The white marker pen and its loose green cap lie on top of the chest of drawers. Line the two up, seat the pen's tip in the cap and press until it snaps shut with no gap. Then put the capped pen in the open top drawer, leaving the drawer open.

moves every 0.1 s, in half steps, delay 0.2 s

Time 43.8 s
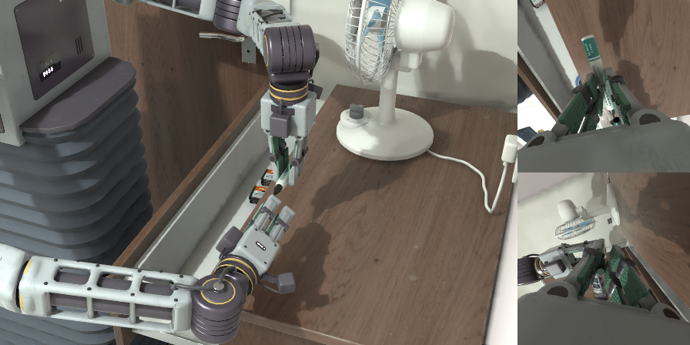C535 R505681480538500593447582521015e384664442 L511676507500600501593500462015e489638604

R498496506
R498496509
R497498510
R499498512
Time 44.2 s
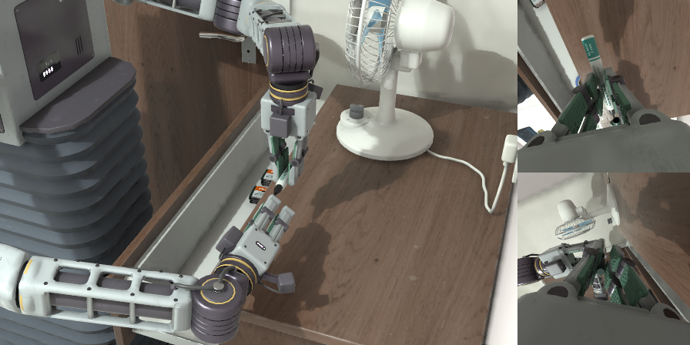C535 R505681480538500593447582521015e384664442 L511676507500600501593500462015e489638604

R500498513
R502496514
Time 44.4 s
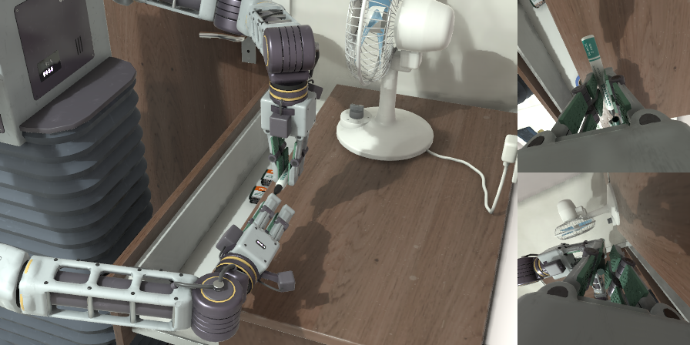C535 R505681481538500593447582521015e384664442 L511676507500600501593500462015e489638604

R503496512
R501496511
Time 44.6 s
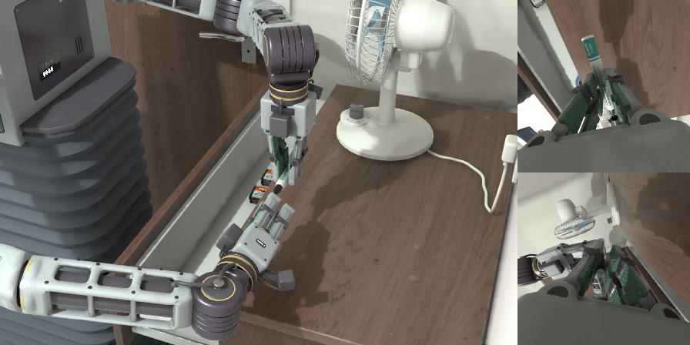C535 R505681482538500593447582521015e384664442 L511676507500600501593500462015e489638604

R501496508
hold
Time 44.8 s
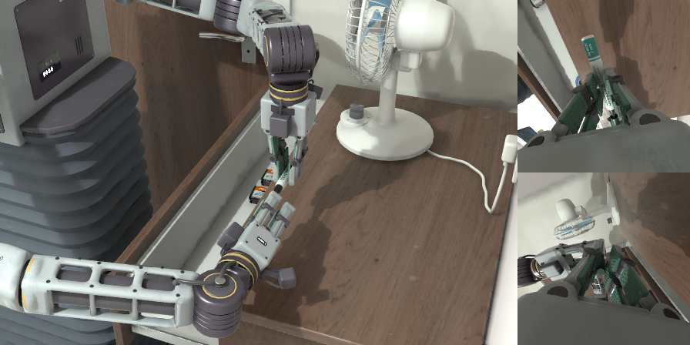C535 R505681483538501593447582521015e384664442 L511676507500600501593500462015e489638604

hold
hold
